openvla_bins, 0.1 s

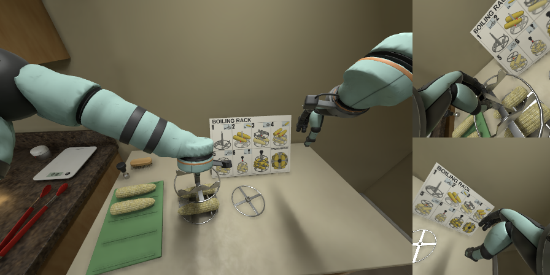R 266 -7 373, 0 80 60, 26 -58 77, 52, tips 13 7 104, 18 72 105, 3 71 105. L -33 116 476, -1 80 60, 21 58 -78, 13, tips 14 -26 105, 19 -52 105, 5 -52 105. Base. Camera 1447, 0 -80 -60

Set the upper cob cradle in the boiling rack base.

128 128 128 128 128 128 166 128 128 128 128 128 128 128 128 128 128 129 129 128 128 128 0 128 128 128 128 128 128 128 128 128 128 128 128
